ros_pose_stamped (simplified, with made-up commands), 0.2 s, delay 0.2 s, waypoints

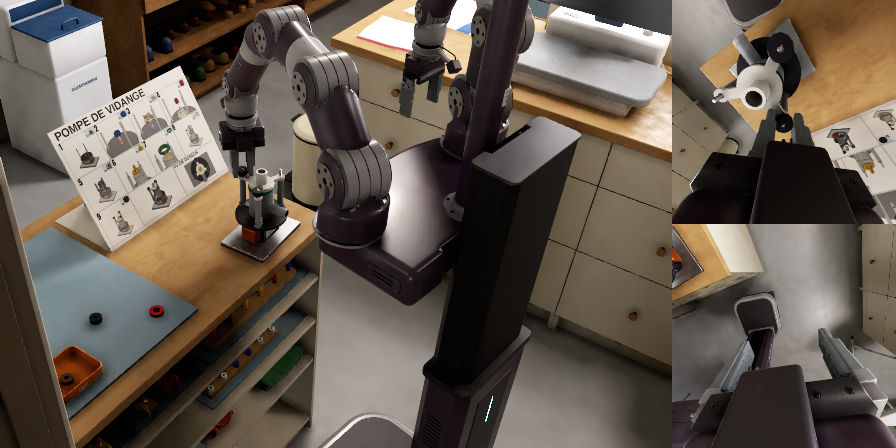R 278 -306 310, 0 0 -100, 0 -100 0, 94. L 504 43 172, 0 0 -100, 52 85 0, 24. Base. Camera -576 998 1159, 50 -61 -62, -74 -67 6
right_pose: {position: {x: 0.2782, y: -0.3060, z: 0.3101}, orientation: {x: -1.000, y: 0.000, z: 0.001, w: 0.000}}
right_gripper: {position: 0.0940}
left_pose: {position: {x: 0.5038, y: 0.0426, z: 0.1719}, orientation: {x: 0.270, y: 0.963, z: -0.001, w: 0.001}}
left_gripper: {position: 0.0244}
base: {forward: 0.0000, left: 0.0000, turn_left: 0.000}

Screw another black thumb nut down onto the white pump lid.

right_pose: {position: {x: 0.2782, y: -0.3071, z: 0.3098}, orientation: {x: -1.000, y: 0.000, z: 0.000, w: 0.000}}
left_pose: {position: {x: 0.5039, y: 0.0426, z: 0.1718}, orientation: {x: 0.632, y: 0.775, z: -0.002, w: 0.000}}
left_gripper: {position: 0.0000}
base: {forward: 0.0002, left: -0.0007, turn_left: 0.000}
